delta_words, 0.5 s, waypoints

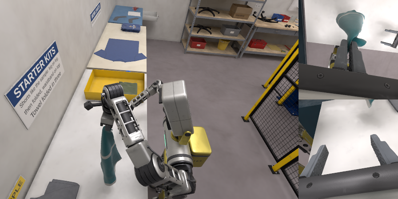R -63 1045 726, -2 36 -93, -100 -9 -2, 80. L -118 603 443, -15 99 0, 7 1 100, 6. Base. Camera 2010, 7 68 73, 99 -11 0

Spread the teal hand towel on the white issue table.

L right 0 open 1 B500500500
